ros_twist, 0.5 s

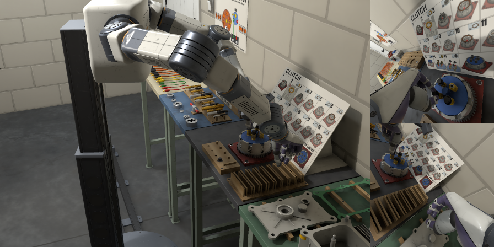R 567 -296 1022, 0 0 -100, 71 70 0, 10, tips 15 34 124, 23 59 125, 6 59 126, -10 40 66, -21 39 59. L 506 28 979, -1 0 -100, -37 -93 1, 1, tips 16 -35 124, 16 -58 125, 7 -44 72, -10 -40 64, -21 -39 58. Base. Camera 290 -1413 1746, -2 89 -46, 100 1 -2

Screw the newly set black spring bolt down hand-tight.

right_twist: {linear: {x: 0.000, y: 0.000, z: 0.000}, angular: {x: 0.00, y: 0.00, z: 0.00}}
right_gripper: {position: 0.010}
right_thumb: {thumb_x: 0.000, thumb_y: 0.000, thumb_z: 0.000}
right_index: {index_x: 0.000, index_y: 0.000, index_z: 0.000}
right_middle: {middle_x: 0.000, middle_y: 0.000, middle_z: 0.000}
right_ring: {ring_x: 0.000, ring_y: 0.000, ring_z: 0.000}
right_little: {little_x: 0.000, little_y: 0.000, little_z: 0.000}
left_twist: {linear: {x: 0.002, y: 0.000, z: 0.000}, angular: {x: -0.03, y: 0.02, z: -1.77}}
left_gripper: {position: 0.000}
left_thumb: {thumb_x: 0.001, thumb_y: -0.005, thumb_z: -0.002}
left_index: {index_x: 0.000, index_y: 0.003, index_z: -0.001}
left_middle: {middle_x: 0.000, middle_y: -0.001, middle_z: -0.010}
left_ring: {ring_x: 0.000, ring_y: 0.000, ring_z: -0.008}
left_little: {little_x: 0.001, little_y: 0.000, little_z: -0.006}
cmd_vel: {linear: {x: 0.000, y: 0.000}, angular: {z: 0.000}}
